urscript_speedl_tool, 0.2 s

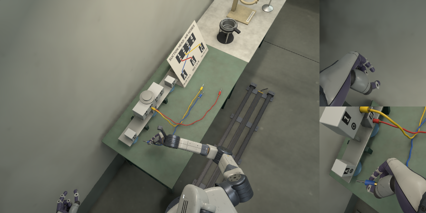R -156 1399 436, -82 54 -20, 21 61 76, 3, tips 15 33 125, 16 58 126, 7 45 63, -10 43 56, -22 41 51. L -440 981 91, -13 33 93, 99 -2 14, 15, tips 15 -25 124, 15 -68 125, 6 -44 74, -10 -40 66, -21 -39 60. Base. Camera 1549, -6 90 44, 100 7 0

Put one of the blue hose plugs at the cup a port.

speedl(in_tool([0.046, 0.069, 0.028, -0.17, 0.23, 0.64]), a=5) # right
rq_move(255) # right
set_thumb([0.000, 0.000, 0.000]) # right
set_index([0.000, 0.000, 0.000]) # right
set_middle([0.000, 0.000, 0.000]) # right
set_ring([0.000, 0.000, 0.000]) # right
set_little([0.000, 0.000, 0.000]) # right
speedl(in_tool([0.000, 0.000, 0.000, 0.00, 0.00, 0.00]), a=5) # left
rq_move(214) # left
set_thumb([0.000, 0.000, 0.000]) # left
set_index([0.000, 0.000, 0.000]) # left
set_middle([0.000, 0.000, 0.000]) # left
set_ring([0.000, 0.000, 0.000]) # left
set_little([0.000, 0.000, 0.000]) # left
set_base([0.000, 0.000, 0.00])
